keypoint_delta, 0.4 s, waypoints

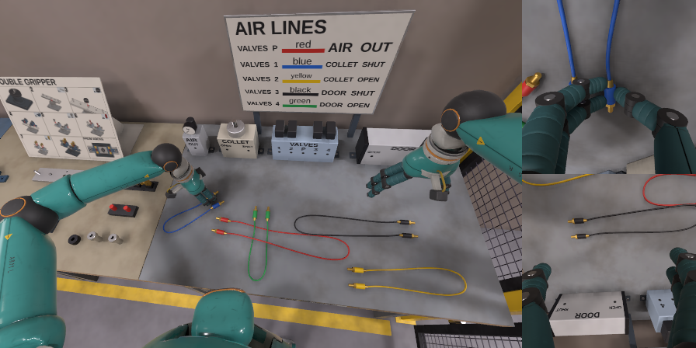R 284 522 264, 0 100 0, -99 0 12, 126, tips 0 -75 146, 12 74 147, -12 74 147. L -233 713 370, 19 98 3, -52 7 85, 6, tips 0 14 145, 12 -10 146, -12 -10 146. Base. Camera 732, -7 85 53, 100 8 0

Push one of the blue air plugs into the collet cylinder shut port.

R500500500 L500487500504500494497501505t500495498i500503499m500503499
